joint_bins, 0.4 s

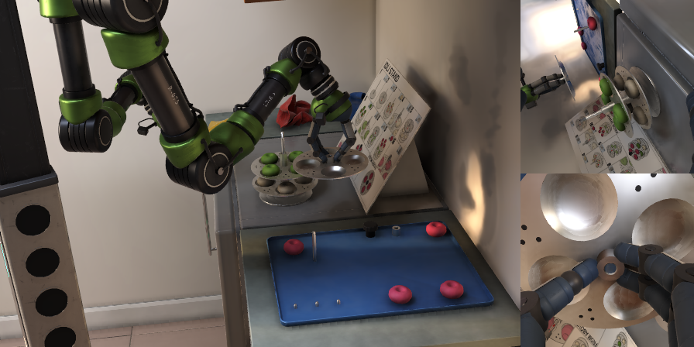R joints -22 14 105 -35 -99 -127, 543 -103 1043, -2 1 -100, -72 70 2, 11, tips 0 -14 145, 12 14 147, -12 14 146. L joints 52 -9 107 34 -106 -136, 345 299 986, 18 -92 -35, 30 39 -87, 126, tips 0 75 145, 12 -74 147, -12 -74 147. Torso joints 747. Base. Camera -230 -1378 1704, 38 82 -42, 89 -45 -7

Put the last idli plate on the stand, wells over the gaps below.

102 147 112 121 112 144 0 128 128 128 128 128 128 128 128 128 128 128 128 128 128 128 255 128 128 128 128 128 128 128 128 128 128 128 128 128
